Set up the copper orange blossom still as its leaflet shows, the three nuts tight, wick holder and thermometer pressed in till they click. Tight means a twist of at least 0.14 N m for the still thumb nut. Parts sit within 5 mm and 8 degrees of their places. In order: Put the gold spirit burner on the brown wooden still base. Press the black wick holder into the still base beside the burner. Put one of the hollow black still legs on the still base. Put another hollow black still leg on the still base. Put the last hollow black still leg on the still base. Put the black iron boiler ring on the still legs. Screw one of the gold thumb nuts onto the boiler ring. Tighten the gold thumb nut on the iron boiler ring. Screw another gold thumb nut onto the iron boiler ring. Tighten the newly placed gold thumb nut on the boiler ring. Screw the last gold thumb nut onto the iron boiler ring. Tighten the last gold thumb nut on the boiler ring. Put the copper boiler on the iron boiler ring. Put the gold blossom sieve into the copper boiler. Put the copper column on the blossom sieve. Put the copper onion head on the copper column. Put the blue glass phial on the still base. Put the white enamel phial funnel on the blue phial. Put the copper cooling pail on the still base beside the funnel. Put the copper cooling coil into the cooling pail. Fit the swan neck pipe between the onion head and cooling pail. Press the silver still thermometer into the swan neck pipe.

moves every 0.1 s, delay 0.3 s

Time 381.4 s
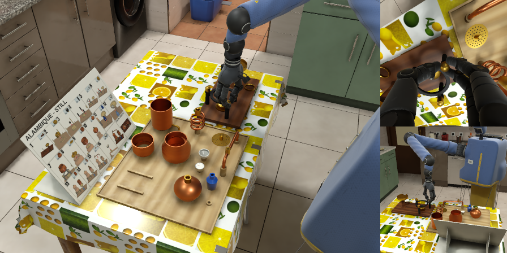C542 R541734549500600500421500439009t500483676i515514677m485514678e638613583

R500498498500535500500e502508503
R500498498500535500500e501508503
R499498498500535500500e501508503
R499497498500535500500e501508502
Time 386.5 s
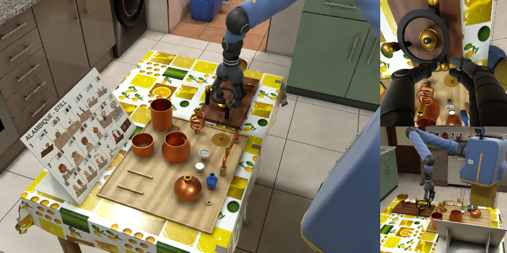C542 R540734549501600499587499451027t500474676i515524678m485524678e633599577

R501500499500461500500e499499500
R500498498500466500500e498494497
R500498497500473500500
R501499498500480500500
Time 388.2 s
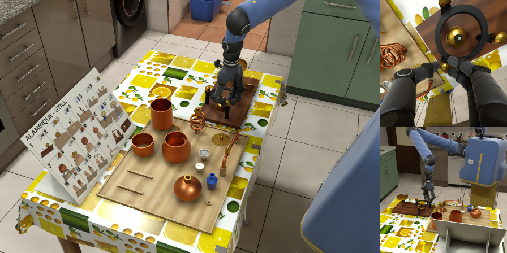C542 R540733548500600500582500558017t500479676i515518678m485520678e633596575

R500499499500504500500t500502499i500497499m500500499
R499499499500510500500t500507498i500494498m500497499
R499499499500516500500t500508498i500494498
R500499499500521500500t500508498i500494498m500495499e501505503
R500499499501527500500i500493498m500493498
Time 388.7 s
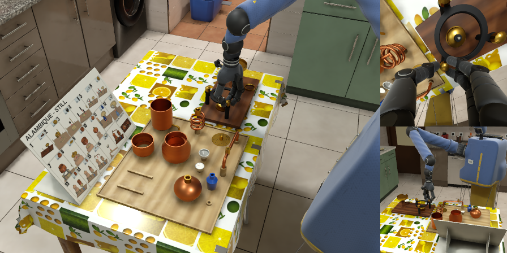C542 R540733548500600500583500556013t500480676i515516678m485516678e633597576

R500498499501532500500t500508497i500493497m500492497
R500498499500534500500t500509497i500492497
R500499500500535500500t500510496i500491497m500491497e503510504
R500499499500535500500e502508503
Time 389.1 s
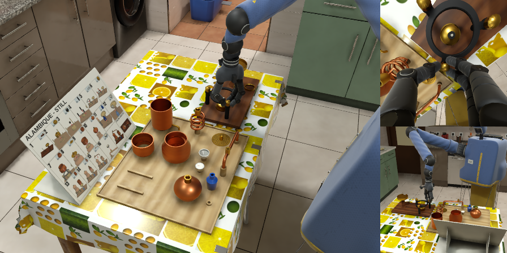C542 R540733548500600500596500526010t500483676i515514678m485516678e633598577

R500498499500535500500i500492497e502509504
R500498499500535500500e502510505
R500498499500534500500e502510504
R500498499500534500500e502510504
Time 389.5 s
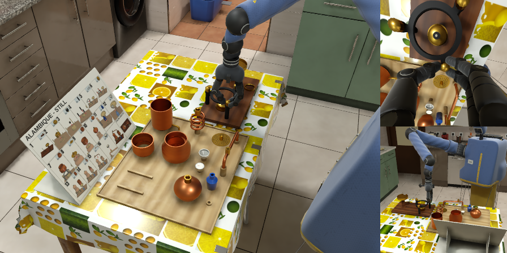C542 R540733549500600500596500474009t500483676i515514678m485516678e634602578

R500498499500535500500e502510504
R500498499500535500500e502509504
R500498499500535500500e502509503
R500498498500534500500e502509503
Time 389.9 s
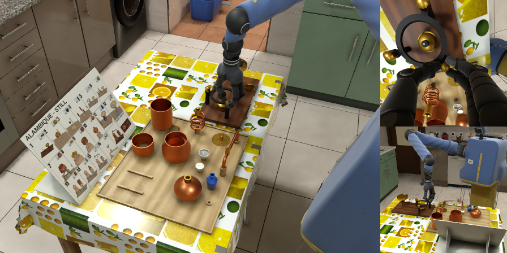C542 R540733549500600500569500428009t500483676i515514678m485516678e635605580

R500498498500534500500e502509503
R500498498500535500500e502509503
R500498498501535500500e502509503
R500498498501535500500e502509503
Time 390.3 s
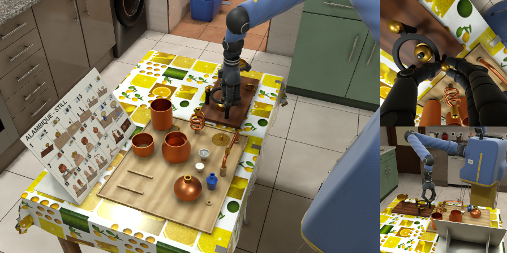C542 R541733549500600499522499403009t500483676i515514678m485515678e637609581

R500498499500535500500e502509503
R500498499500534500500e502506503
R500498499500534500500e499493498
R500498498500535500500e499491497
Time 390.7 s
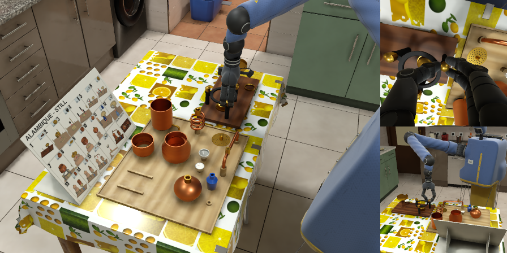C542 R541733549500600500475500403009t500483676i515513678m485515678e637612582

R500498498500535500500e501500500
R500498499500535500500e502506502
R500498499500535500500e502508503
R500498498500535500500e502508503
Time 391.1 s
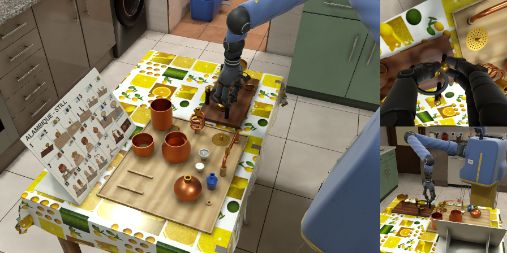C542 R541733549500600500430500429009t500483676i515513678m485515678e637610582

R500498498500534500500e500499500
R500498498500534500500e498491497
R500498498501535500500e499495498
R500498498501535500500e501504501
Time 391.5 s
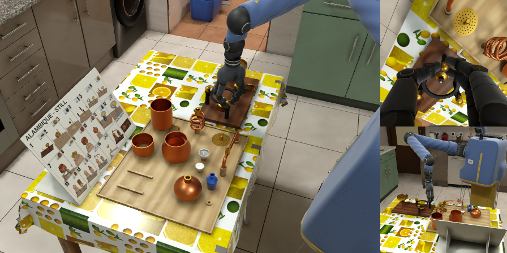C542 R541733548500600500403500475009t500483676i515513678m485515678e638612583

R500498499500534500500e502508503
R500498498500531500500e501508503
R500498498500525500500e501507502
R500498498500519500500e501506502
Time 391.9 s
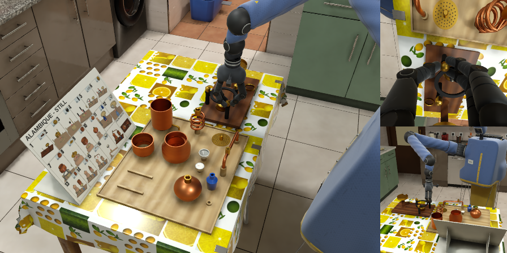C542 R541733548500600500406500534009t500483676i515513678m485515678e637610582

R500498499500513500500e501504502
R500498499500507500500
hold
hold
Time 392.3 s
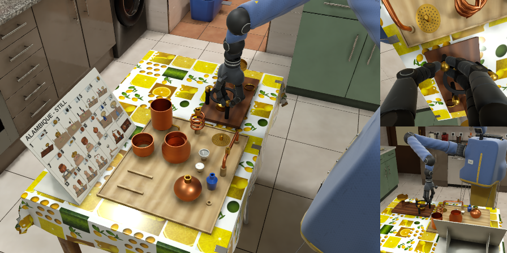C542 R541733548500600500427500568009t500483676i515513678m485515678e637613583

R500498499500500500500t500508497i500494498m500494497
Rt500503499i500498499m500498499
Rt500499500i500501500m500501500
Rt500498500i500502500m500502500
Rt500497500i500503500m500503500
Rt500496500i500504500m500504500
Rt500494500i500510500m500507500
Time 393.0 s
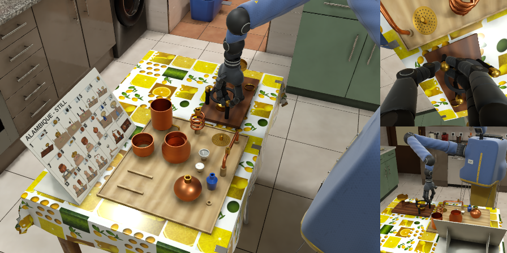C542 R541733548500600500431500573011t500481677i515514678m485517678e637613583

Ri500510500m500505500
Ri500505500
hold
hold
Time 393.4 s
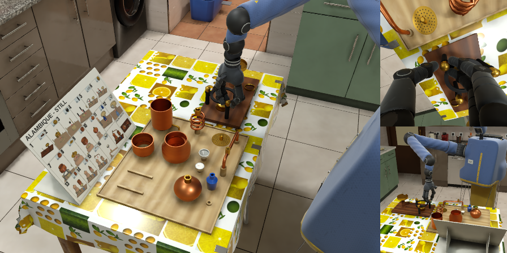C542 R541733548500600500431500573023t500476677i515521678m485522678e637613583

R500499498500495500500
R501499498500488500500
R501499499500480500500
R500498500500474500500e500496499
R500498500500466500500e500493498
